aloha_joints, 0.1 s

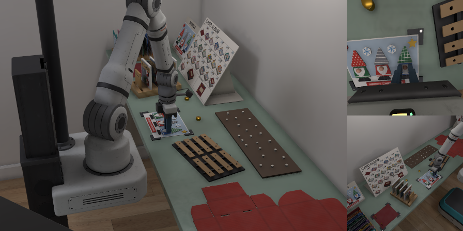R joints -47 35 125 -1 19 48, 347 309 20, 1 0 -100, 0 -100 0, 16. Torso joints 481. Base. Camera -108 -1360 1035, 24 84 -48, 96 -28 0
[-0.825, 0.605, 2.189, -0.011, 0.339, 0.839, 0.15, 0.481, 0.000, 0.000, 0.000]

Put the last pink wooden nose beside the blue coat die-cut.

[-0.825, 0.605, 2.189, -0.011, 0.339, 0.839, 0.15, 0.481, 0.000, 0.000, 0.000]
